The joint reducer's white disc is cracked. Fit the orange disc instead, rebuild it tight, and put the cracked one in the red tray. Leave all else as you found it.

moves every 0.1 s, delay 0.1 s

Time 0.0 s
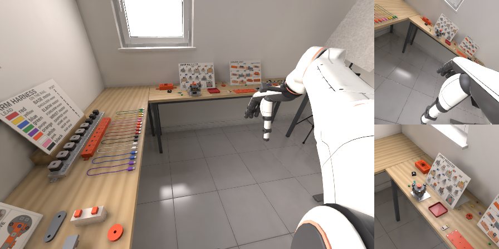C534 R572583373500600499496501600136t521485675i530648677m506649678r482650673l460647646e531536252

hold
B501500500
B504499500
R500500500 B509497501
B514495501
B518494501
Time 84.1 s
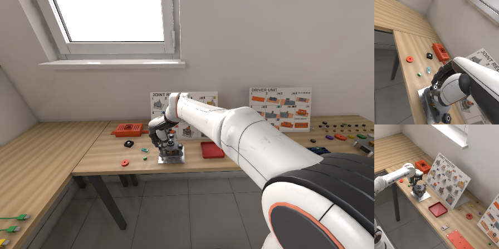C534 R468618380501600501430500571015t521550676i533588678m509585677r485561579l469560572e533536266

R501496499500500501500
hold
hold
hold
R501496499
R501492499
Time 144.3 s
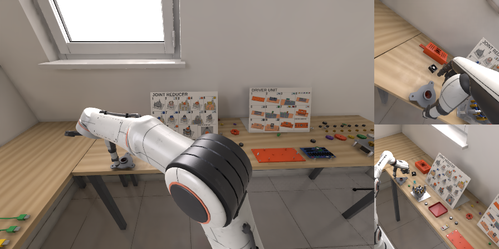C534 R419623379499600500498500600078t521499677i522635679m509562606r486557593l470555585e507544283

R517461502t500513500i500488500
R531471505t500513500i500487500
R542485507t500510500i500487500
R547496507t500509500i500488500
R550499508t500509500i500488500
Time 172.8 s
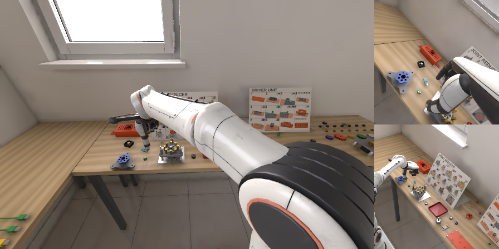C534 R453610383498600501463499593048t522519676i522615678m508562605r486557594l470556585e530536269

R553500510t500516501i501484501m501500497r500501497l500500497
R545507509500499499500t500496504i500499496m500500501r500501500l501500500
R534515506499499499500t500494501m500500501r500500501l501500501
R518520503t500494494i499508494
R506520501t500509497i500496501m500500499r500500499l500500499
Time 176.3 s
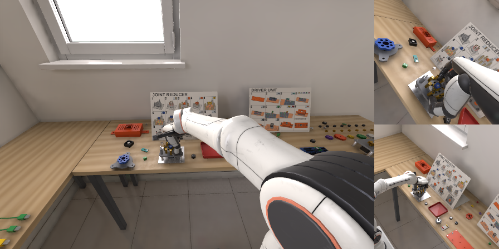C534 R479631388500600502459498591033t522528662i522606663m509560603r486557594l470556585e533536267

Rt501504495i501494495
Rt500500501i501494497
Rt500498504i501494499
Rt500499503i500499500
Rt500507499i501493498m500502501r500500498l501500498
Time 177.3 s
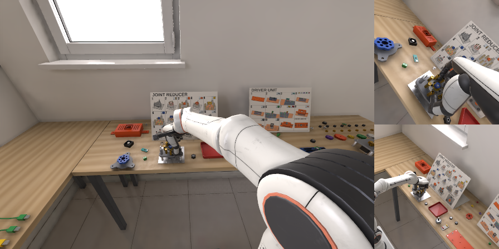C534 R479631388500600501460499591027t522533658i523601658m509560597r486557589l470556580e533536268

Ri505473487m500500496r500501496l500501497
Rm500501496r500501496l500501497
hold
Rm500502498r499501496l500501497
hold
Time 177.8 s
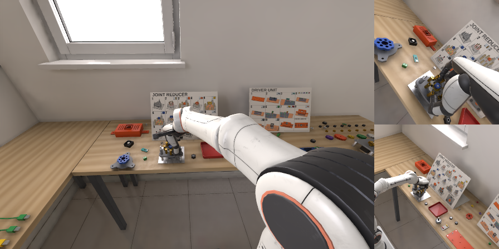C534 R479631388500600500460500592028t522532658i523600658m509561592r486558583l470558575e533536268

Rm500502498r499501497l500501498
R501497500
R501495500r500502499l500501499
R501492500
R501490500
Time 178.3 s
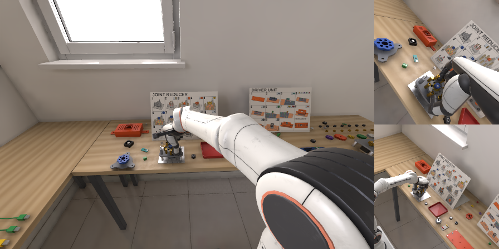C534 R479631388500600500460500592029t522532658i523600658m509564590r486560580l469559572e533536268

R501490500
R501490500
R501490500
R502490499
R501491499
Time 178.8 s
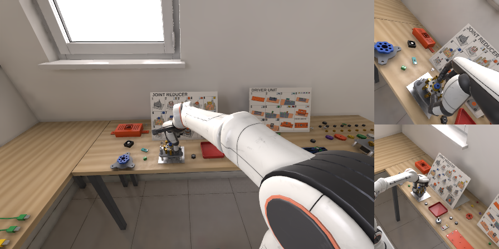C534 R479626388500600500460500592028t522532659i523598657m509564589r486560580l469560572e533536267

R501490500
R501491500
R501490499
R501490499
R500489499t505529488r499501499
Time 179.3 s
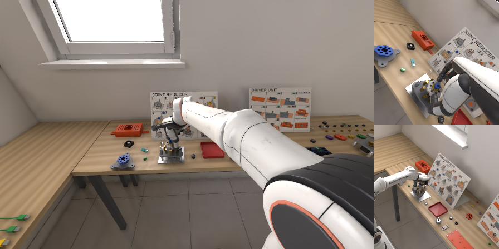C534 R480621388500600500460500591028t521532659i523599657m509564589r486560580l469560572e534536266

R500493499
hold
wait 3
Rt504525491i503480491m500500499
Rt504521493i503483493
Rt504518494i503485494
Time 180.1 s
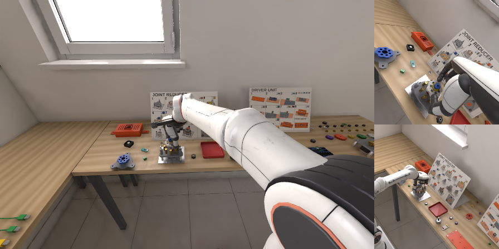C534 R479619388500600500460500591028t522532659i523599657m509564589r485561579l469560572e534536265

Rt503517494i502487495
Rt502515494i502488495
Rt502514495i502489496
R501497500t502513496i502490496
R499485500
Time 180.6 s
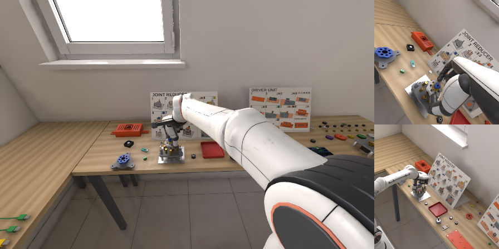C534 R479619388500600500460500591028t523532659i523599657m509564589r485561579l469560572e534536265

R494474498t501512496i501490496
R476477496
R458488494
R448497493499499499500
R446499493i502491496
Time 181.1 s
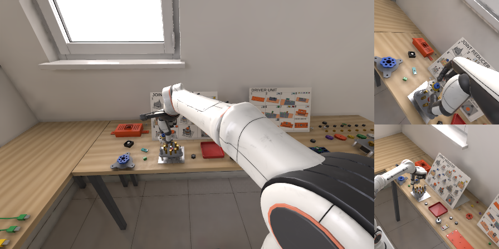C534 R469610387500600500460500592028t524532659i523599657m509564589r485561579l469560572e532536267

R447499493
R447499493499500501500
R447500493
R447500493
R447499492
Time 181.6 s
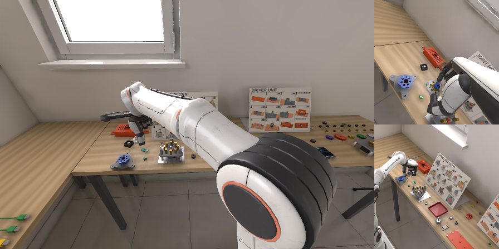C534 R440610384502600499460502591028t524532658i524600657m509564589r485561579l469560572e522538277

R448499493
R447499493500499501500
R448499493
R448499493
R448501493500500501500
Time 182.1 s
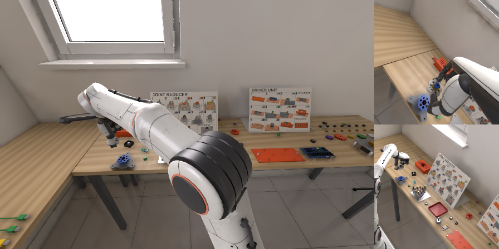C534 R410610381502600498459502591028t524532658i524600657m509564589r485561579l469560572e505545286

R451506493
R454514494
R472530496500499501500
R491545498
R500549500
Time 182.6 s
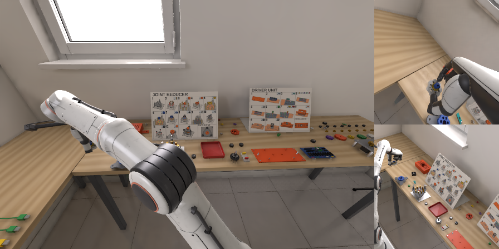C534 R386617378503600498459503591028t524532658i524600657m509564589r485561579l469560572e488558293

R501545500
R502536499
R503526499
R502517499
R501511500
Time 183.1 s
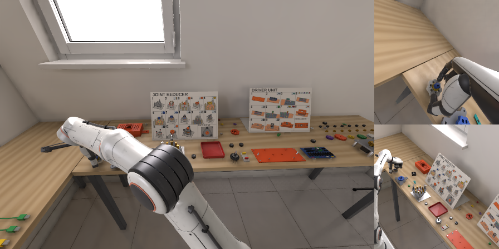C534 R385640378502600498459503591028t524532658i524600657m509564589r485561579l469560572e487559294

R501506500
R502504500
R502502499
hold
Rt500511497i501490497
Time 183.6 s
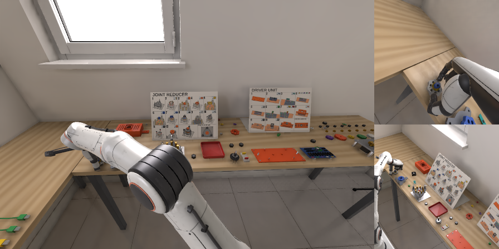C534 R385644378501600498459502591028t524532658i524600657m509564589r485561579l469560572e486559294

hold
Rt500508498i501492498
Rt500503499i500497499
Rt500499501i500501500
Rt499498503i500502500
Ri500503502
Rt499498505i499503504
Rt502496507i499505507
Rt497498506i499502504
Rt502497504
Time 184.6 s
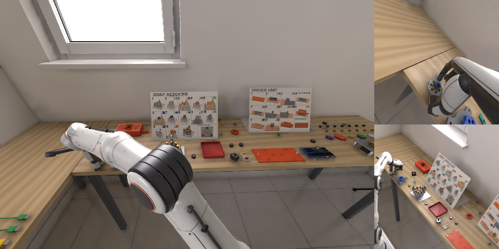C534 R385644378501600498459502591033t522529664i523604661m509564589r485561579l469560572e486559294

Rt501497502
R501502499t499496501
R501498499t498496500
R501494499500501500500
R501488499t499497499
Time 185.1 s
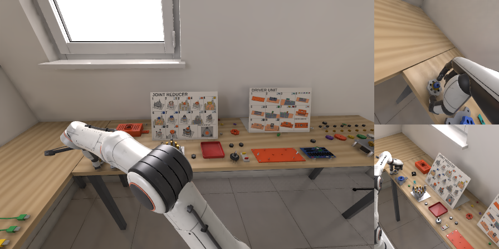C534 R385643378502600497459503591034t521529667i522605663m509564589r485561579l469560572e486559294

R501484499t501500497i500501502m500498507r500498506l501497504
R501488499m500499508r500498505l500498504
Rm499501510r500497510l501497508
Rm499500509l501499504
Rm500499508r500500505
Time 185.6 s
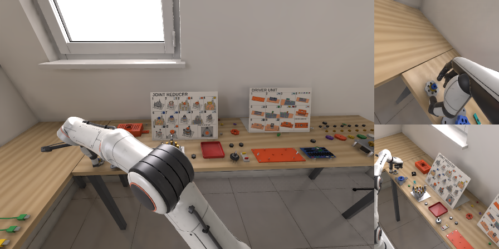C534 R385638378501600498459503591036t522527664i522606665m509563597r485558586l469557577e487558294

R501496499t501502495i501497495m500499506r500500505l501499505
R501485499t502508491i502491492
R501476499t502512492i502488493m500500501
R501485497501500501500i501490497
R502502495502500501500t501506499
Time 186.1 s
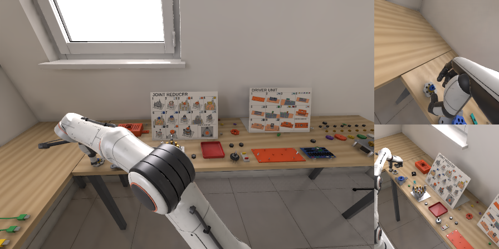C534 R385633378501600498459502591024t523535656i524597657m509562606r486557594l470555584e488558293

R502507496i501495500
R501501498501500501500t501503500i501496500
hold
Rt500503500i500498500
Rt500498500
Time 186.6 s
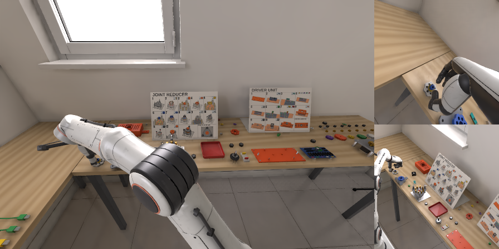C534 R385634377500600500459500591012t525543655i525589657m509562605r486557594l470555585e489556292

Rt500502499i500496498m500500499r500500498l500500499
Rt500501500i500500499m500501500r500500499l501500500
Rt500503499i500498499m500500499
Rt500501501i500501501m500500501r500500501l500500501
Rt500501500
hold
R500500500
R498506504
R497512507
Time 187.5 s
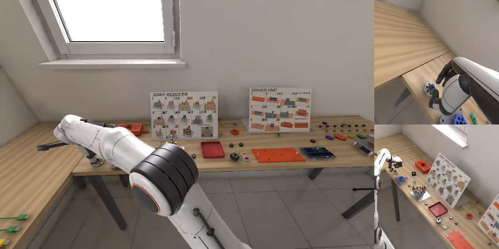C534 R385634377500600500459500591009t525545654i525588657m509562605r486557594l469555585e489556292

R498513506
R499511503
R500508501
R500506500
hold
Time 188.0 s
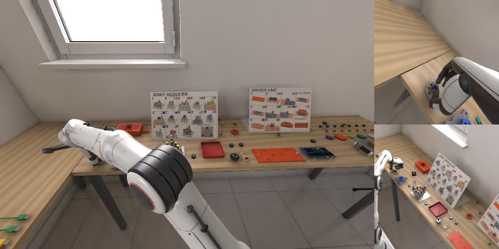C534 R384641380500600500459500591009t525545654i525588657m509562605r486557594l469555585e486559294

R501500499
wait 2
Rt500503500i500497500
Rt500505500i500495500
Ri500495500
Rt500503500i501495500
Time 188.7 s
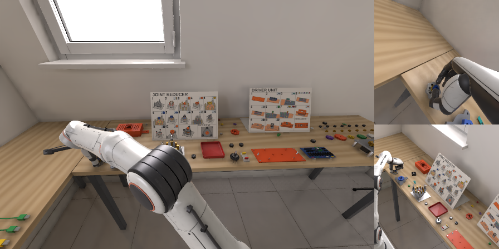C534 R384641380500600500459500591005t525547654i525586657m509562605r486557594l469555585e486559294

Rt500498500i500499499
Rt500502499i501496498m500500498r500500498l501501499
Rt500502498i500497498m500500496r500500496l501501497
Rt500504499i500497499m500500496r500500496l501501496
Ri500497499m500500496r500501496l500500496
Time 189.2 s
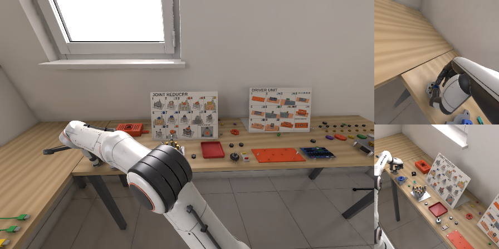C534 R384641380500600500459500591002t525548654i526582656m509562603r486557592l470556584e486559294

Rt501504499m500500497r500501497l500500497
Rt501505498i501496498m500500496r500501497l500501498
Ri501495498m500501496r500501497l501501498
R501497499
R500494499t501507498i501494498m500501497r500501497l500501498
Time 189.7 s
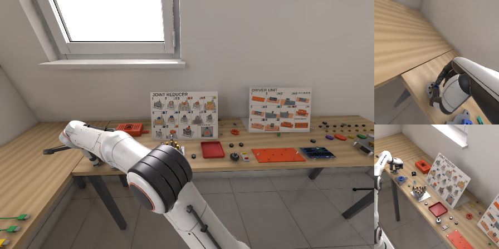C534 R384641380500600500459500591002t525549654i526582656m509562597r486558587l469557579e486559294

R500491500
R501489500t501508497i501492497m500500497r500501497l500501497
R501487499t501509496i501491496r500501497
R501486499t501510495m500500497l501501498
R501490499t501511495i502490495r499501498l500501498
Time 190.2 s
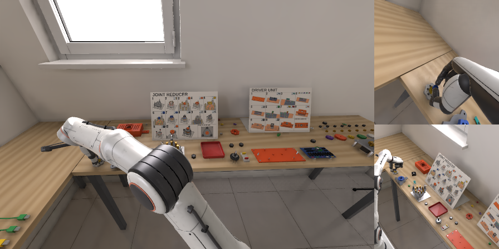C534 R384637380500600500459500591002t525549655i525582657m509563593r486560583l469558575e487559294

Rm500501497r499501498
hold
hold
hold
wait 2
R505490505t502511495r500501499l501500499
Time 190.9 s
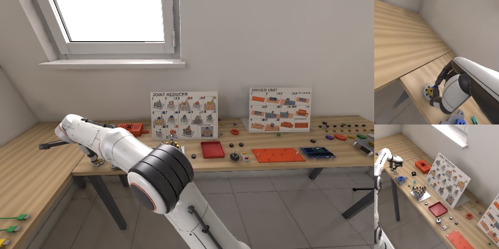C534 R384635380500600500459500591002t524549655i526582657m509564589r485560580l469559573e487559294

R512483511500500501500
R523486522500500503500
R530498529500500503500
R526512527500500503500
R519521519
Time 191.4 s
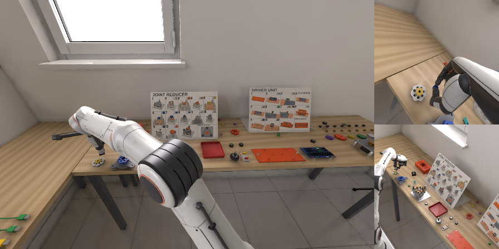C534 R392631388497600500459499591002t524549655i526582657m509564589r486561580l469559572e492556296

R510525509501500501500
R504522502
R501516499
R500510499
R501506499
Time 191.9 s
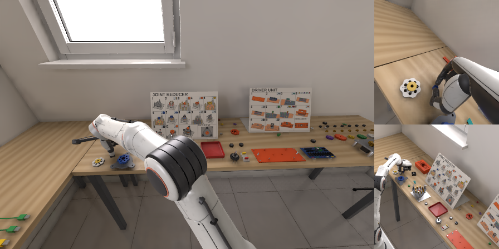C534 R397643394495600500459498591002t524549655i526582657m509564589r486561580l469559572e493557298

R501504499
R501502499
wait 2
Rt501505498i501495498
Rt500500501i500499500
Rt500499500i500501500
Rt500498500i500502500
Rt500497500i500503500
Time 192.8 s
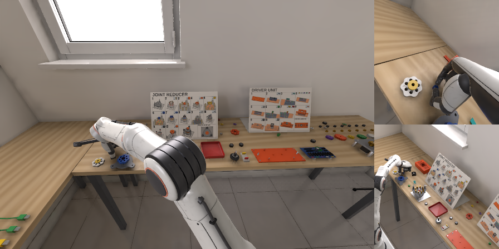C534 R397645394495600501459497591003t524549655i526583657m509564589r486561580l469559572e493557299

Rt500496500i499504500
Rt500496500i499506500m500499506r500497504l501497503
Rt500498500i499504500m500499508r500496505l501496505
Rm500500508r500498509l501498507
Ri500499499m499500508r500499507l500499504
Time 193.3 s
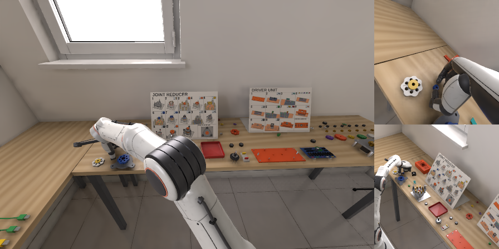C534 R397645394495600501459497591011t524544655i525589657m509563596r486558584l469556576e493557299

R501496499m499499507r500500504l500500503
R501492499m500500503r500500503l500500502
R501487499m500500503r500500503l501500502
R500484499m500500503r500500503l501500502
R500486499r500500503l501500502
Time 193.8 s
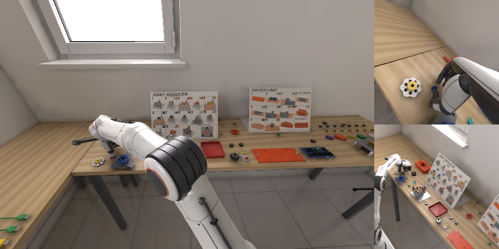C534 R397642394495600501459497591010t524544655i525589657m509562603r486557592l469556581e493556298

Rl500500503
hold
R501499500
hold
R501491499t500495500i499506500l501500500
